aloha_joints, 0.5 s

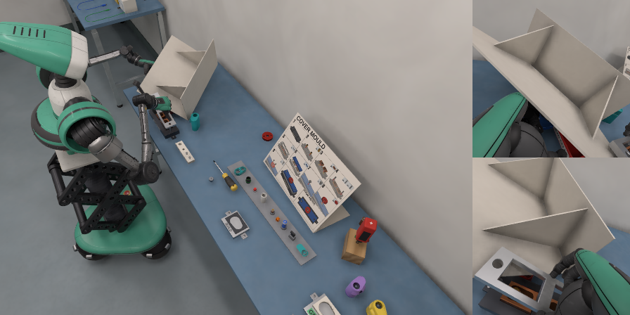R joints 30 20 -51 128 10 -88 68, 397 53 103, 0 38 -92, 100 1 0, 35, tips 13 11 124, 15 79 125, 6 45 62, -10 43 56, -22 42 51. L joints -4 56 8 106 106 -53 9, 462 264 124, -7 -81 -58, -100 8 0, 30, tips 15 -16 124, 15 -78 125, 6 -43 74, -10 -40 66, -21 -39 60. Torso joints 254. Base. Camera 63 -1198 1237, 34 54 -77, 85 -52 1
[-0.064, 0.977, 0.141, 1.850, 1.853, -0.927, 0.152, 0.31, 0.015, -0.016, 0.124, 0.015, -0.078, 0.125, 0.006, -0.043, 0.074, -0.010, -0.040, 0.066, -0.021, -0.039, 0.060, 0.516, 0.347, -0.884, 2.240, 0.183, -1.538, 1.183, 0.37, 0.013, 0.011, 0.124, 0.015, 0.079, 0.125, 0.006, 0.045, 0.062, -0.010, 0.043, 0.056, -0.022, 0.042, 0.051, 0.254, 0.000, 0.000, 0.000]

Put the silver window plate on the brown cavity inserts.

[-0.068, 0.980, 0.144, 1.855, 1.850, -0.925, 0.153, 0.31, 0.015, -0.016, 0.124, 0.015, -0.078, 0.125, 0.006, -0.043, 0.074, -0.010, -0.040, 0.066, -0.021, -0.039, 0.059, 0.538, 0.328, -0.871, 2.259, 0.198, -1.584, 1.180, 0.21, 0.018, 0.032, 0.121, 0.017, 0.057, 0.121, 0.006, 0.045, 0.062, -0.010, 0.043, 0.055, -0.021, 0.042, 0.051, 0.254, 0.000, 0.000, 0.000]
